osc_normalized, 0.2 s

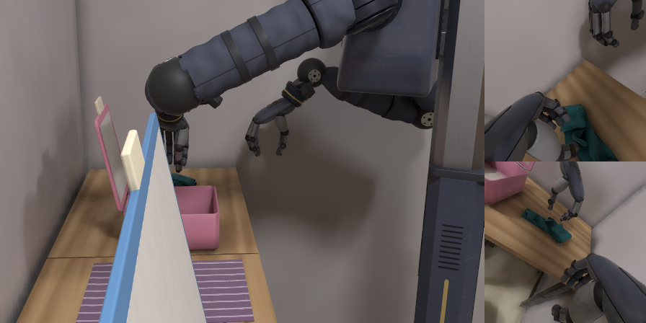R 349 -179 84, 0 -1 -100, 94 35 -1, 38, tips 15 20 124, 21 73 125, 4 73 125, -12 74 121, -28 76 109. L 508 -3 79, 1 0 -100, -35 94 0, 35, tips 15 -22 125, 21 -72 125, 4 -72 125, -12 -72 122, -28 -74 109. Base. Camera -138 1306 510, 34 -90 -28, -94 -35 1

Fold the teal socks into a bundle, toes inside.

[0.000, 0.000, 0.000, 0.000, 0.000, 0.000, 0.21, 0.000, 0.000, 0.000, 0.000, 0.000, 0.000, 0.000, 0.000, 0.000, 0.000, 0.000, 0.000, 0.000, 0.000, 0.000, -0.052, 0.093, 0.001, -0.007, 0.009, 0.119, 0.29, 0.000, 0.000, 0.000, 0.000, 0.000, 0.000, 0.000, 0.000, 0.000, 0.000, 0.000, 0.000, 0.000, 0.000, 0.000, 0.000, 0.000, 0.000]
